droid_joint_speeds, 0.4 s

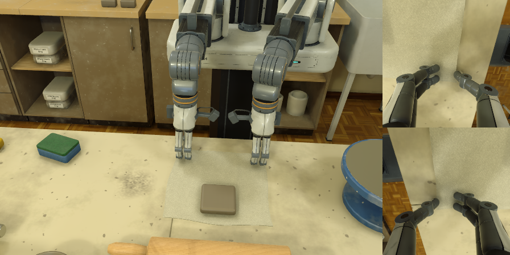R joints 2 89 79 0 -89 -1, 549 -192 18, 0 0 -100, 100 -3 0, 26, tips 0 -22 145, 12 22 146, -12 20 146. L joints -19 89 113 0 -89 18, 556 -2 17, 1 1 -100, -100 2 -1, 26, tips 0 23 146, 12 -20 146, -12 -20 146. Torso joints 621. Camera 1250 -124 606, -80 -6 -59, -8 100 0

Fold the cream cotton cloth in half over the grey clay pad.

[-0.03, 0.00, 0.035, 0.00, 0.00, 0.03, 0.89, 0.000, 0.017, 0.000, 0.000, -0.011, 0.000, 0.000, -0.014, -0.001, 0.00, 0.00, 0.036, 0.00, 0.00, 0.00, 0.89, 0.000, -0.014, 0.000, 0.000, 0.014, 0.000, 0.000, 0.016, 0.000, 0.000]
